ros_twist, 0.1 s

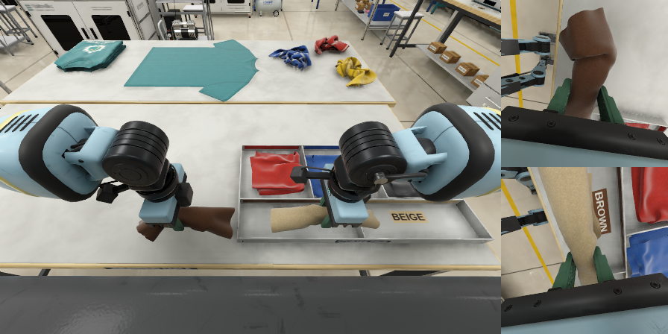R 346 -168 946, 0 0 -100, 100 0 0, 28. L 346 158 946, 0 0 -100, 100 0 0, 42. Base. Head 0 52. Camera 160 0 1361, 62 0 -79, 0 -100 0

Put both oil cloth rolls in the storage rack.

right_twist: {linear: {x: 0.000, y: 0.000, z: 0.000}, angular: {x: 0.00, y: 0.00, z: 0.00}}
right_gripper: {position: 0.018}
left_twist: {linear: {x: 0.000, y: 0.000, z: 0.000}, angular: {x: 0.00, y: 0.00, z: 0.00}}
left_gripper: {position: 0.032}
cmd_vel: {linear: {x: -0.006, y: -0.028}, angular: {z: 0.00}}
head: {pan: 0.00, tilt: 0.00}
